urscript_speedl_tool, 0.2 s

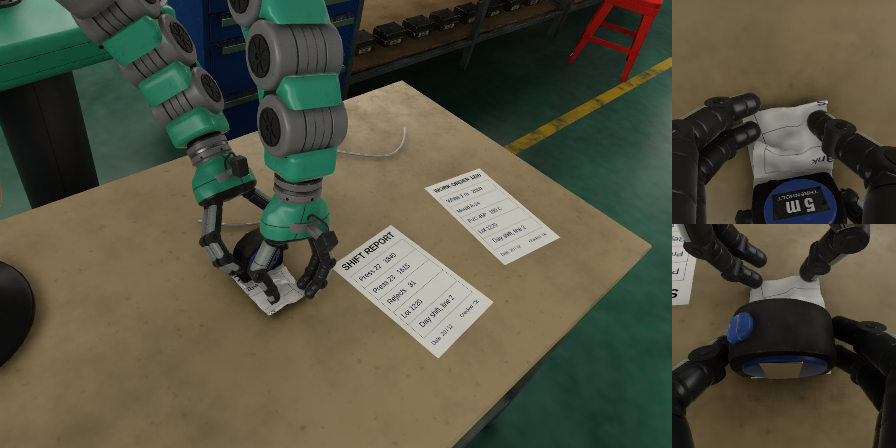R -35 569 500, 51 61 -61, -75 -5 -66, 65, tips 0 -43 145, 12 39 146, -12 40 146. L 19 569 440, 4 96 -26, -87 -10 -49, 33, tips 0 25 145, 12 -25 147, -12 -25 147. Camera 602, 10 70 71, 99 -14 0

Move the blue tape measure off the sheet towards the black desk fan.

speedl(in_tool([0.000, 0.000, 0.000, 0.00, 0.00, 0.00]), a=5) # right
rq_move(153) # right
set_thumb([0.000, 0.000, 0.000]) # right
set_index([0.000, 0.000, 0.000]) # right
set_middle([0.000, 0.000, 0.000]) # right
speedl(in_tool([0.000, 0.003, 0.008, 0.00, 0.00, 0.00]), a=5) # left
rq_move(188) # left
set_thumb([0.000, 0.000, 0.000]) # left
set_index([0.000, 0.000, 0.000]) # left
set_middle([0.000, 0.000, 0.000]) # left
